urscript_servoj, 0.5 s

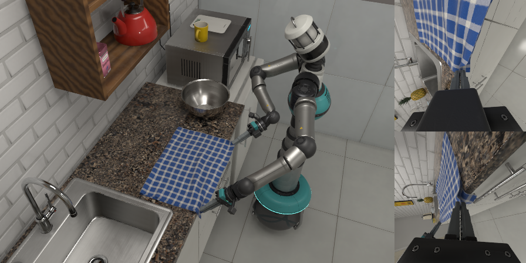R joints 69 -13 -118 107 -3 -78 10, 283 272 928, 64 63 -44, -31 -31 -90, 2. L joints 87 106 -118 72 138 -19 -136, 292 694 929, 68 27 -68, -64 -25 -73, 2. Torso joints 277. Camera 8 1523 2241, 25 -67 -70, -93 -36 0
servoj([1.2031, -0.2272, -2.0563, 1.8593, -0.0518, -1.3667, 0.1811]) # right
rq_move(249) # right
servoj([1.5204, 1.8467, -2.0570, 1.2499, 2.4099, -0.3365, -2.3731]) # left
rq_move(249) # left
set_torso([0.277])

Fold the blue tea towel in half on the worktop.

servoj([1.2190, -0.2039, -2.0605, 1.8985, -0.0519, -1.3511, 0.1737]) # right
rq_move(169) # right
servoj([1.4507, 1.8625, -1.9984, 1.2845, 2.3660, -0.3273, -2.3123]) # left
rq_move(170) # left
